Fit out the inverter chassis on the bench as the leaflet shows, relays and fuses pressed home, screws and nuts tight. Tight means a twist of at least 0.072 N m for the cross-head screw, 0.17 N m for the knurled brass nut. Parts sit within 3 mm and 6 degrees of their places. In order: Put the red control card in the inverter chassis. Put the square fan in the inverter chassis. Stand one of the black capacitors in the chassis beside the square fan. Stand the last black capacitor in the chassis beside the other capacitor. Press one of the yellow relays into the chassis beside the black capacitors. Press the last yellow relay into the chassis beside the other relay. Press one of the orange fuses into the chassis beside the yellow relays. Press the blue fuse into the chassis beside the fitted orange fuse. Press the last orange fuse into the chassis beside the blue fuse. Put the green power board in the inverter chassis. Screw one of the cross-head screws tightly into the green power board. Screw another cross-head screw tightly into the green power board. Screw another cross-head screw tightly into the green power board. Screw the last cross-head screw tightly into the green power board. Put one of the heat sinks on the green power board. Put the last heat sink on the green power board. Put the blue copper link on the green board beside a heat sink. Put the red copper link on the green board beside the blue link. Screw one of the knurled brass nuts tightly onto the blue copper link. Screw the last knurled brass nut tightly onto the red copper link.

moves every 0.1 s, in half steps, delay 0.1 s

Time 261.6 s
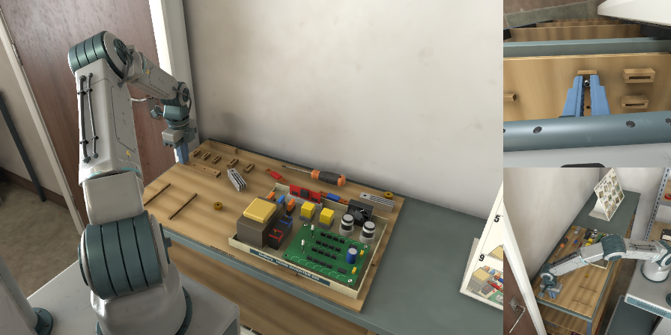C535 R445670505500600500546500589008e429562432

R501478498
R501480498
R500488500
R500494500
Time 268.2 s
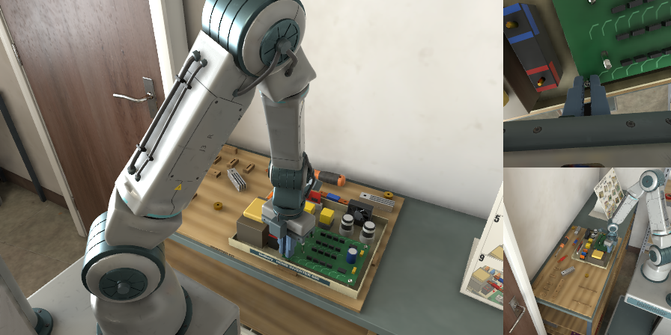C535 R519668403501600499575499434008e502530367

hold
R500504500500550500500
R500504500500600500500
R501504498500618500500
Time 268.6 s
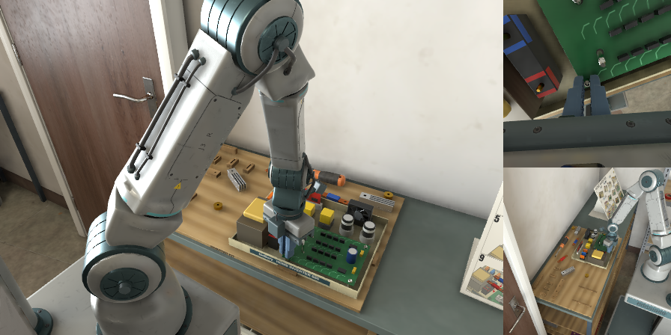C535 R519668403500600500557499418008e502529369

R499504497500620500500
R499504497500622500500
R498504499500622500500
R498504499499620502500
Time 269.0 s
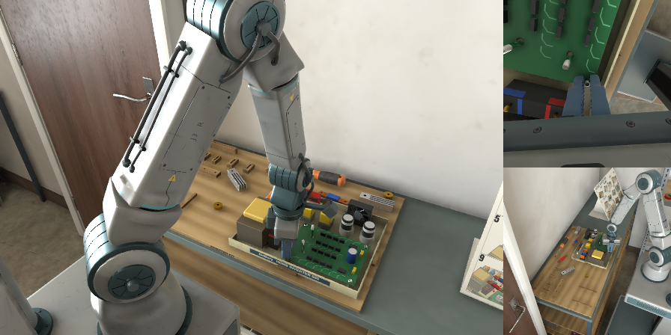C535 R519668402500600500472500404008e497528375

R498504499499620502500
R498504499500622500500
R498504499500622500500
R498504499499620502500
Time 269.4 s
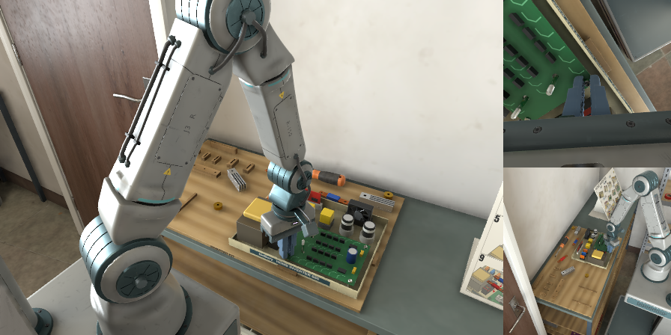C535 R519668402500600500408500462008e493528380

R497504501499620502500e477504538
R497504501499622502500
R497504501500622500500
R497504501500622500500
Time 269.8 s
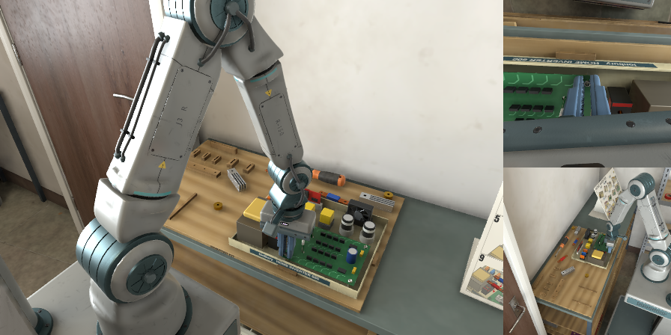C535 R518668403500600500412499548008e488528387

R497504501499620502500
R497504501499620502500
R499504502499622502500
R499504502500622500500
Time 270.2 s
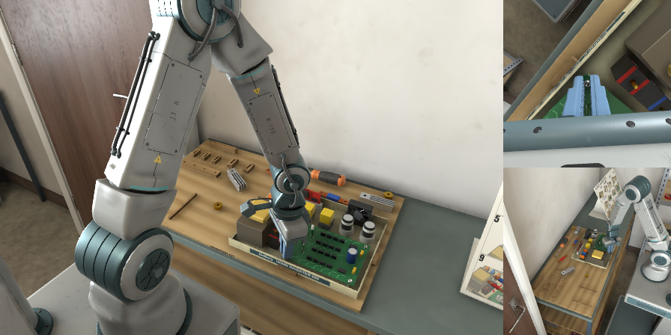C535 R518668403500600500482499598008e483529393

R499504502500620500500
R499504502500620500500
R499504502500622500500
R499504502500622500500
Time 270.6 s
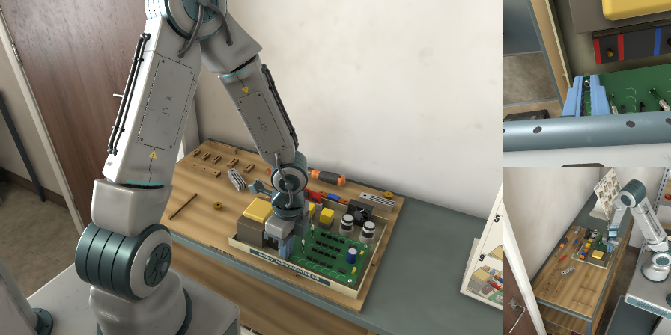C535 R518668404500600500566499575008e478531400

R499504502500620500500e471524548
R500504500499620502500
R500504500499622502500
R500504500500622500500
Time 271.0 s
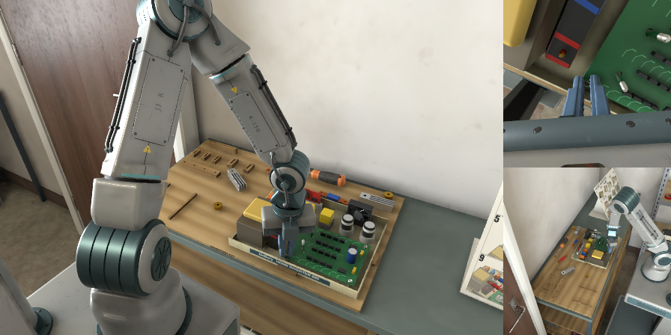C535 R519668404500600500600500496008e471535409

R500504500500620500500
R500504500500620500500
R500504500498614499500
R500504500498572499500e481526528
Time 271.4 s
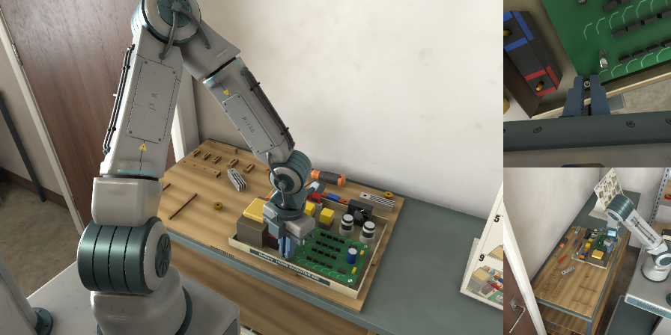C535 R519668403500600500560500420008e466540417

R500504500500526500500
hold
hold
R500504500500502500514
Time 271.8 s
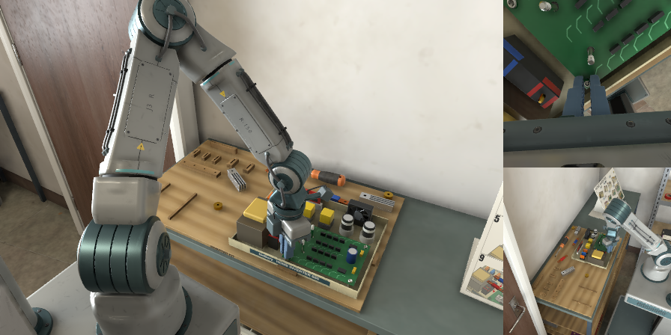C535 R519668403500600500542500409008e463543420

R500504500500502500508
hold
hold
R500496500500472500500
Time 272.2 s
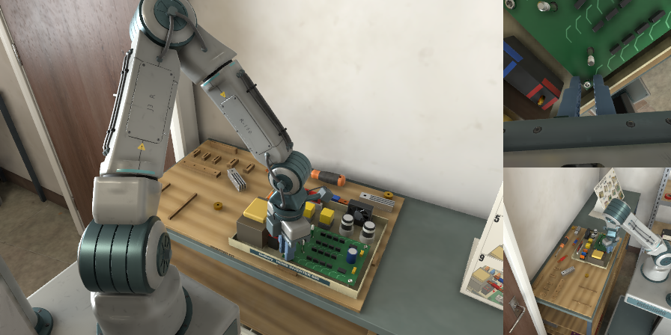C535 R519668403500600500541500409016e464543421

R498488499500426500500
R498486499500392500500
R498492499500382500500
R500498500500380500500
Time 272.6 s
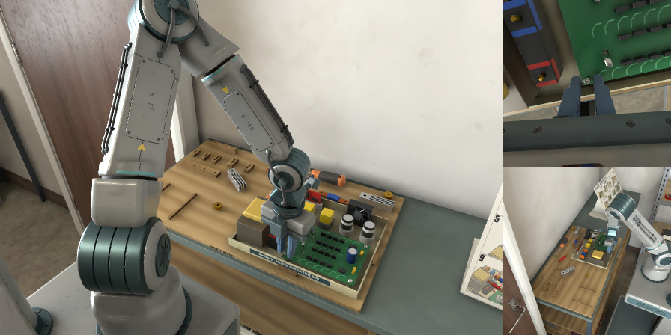C535 R519666403500600500585499447016e465538415

R502500501500380500500
R502500501500380500500
R500500500500382500500
R500500500499382502500e524486468
